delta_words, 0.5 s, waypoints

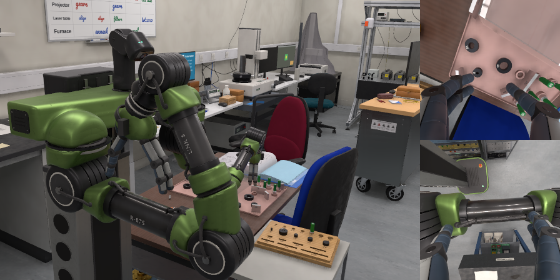R -143 325 773, 0 100 0, 88 0 -48, 126, tips 0 -75 146, 12 74 147, -12 74 147. L 225 725 1737, -1 100 -5, 16 5 99, 55, tips 0 37 145, 12 -36 147, -12 -36 146. Base. Camera 1586, 1 29 96, 100 -3 0

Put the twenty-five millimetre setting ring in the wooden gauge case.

R right 0 tipaway 0 L left 9 down 72 away 38 tipaway 1 open 1t500500500i500500500m500500500 B500500500
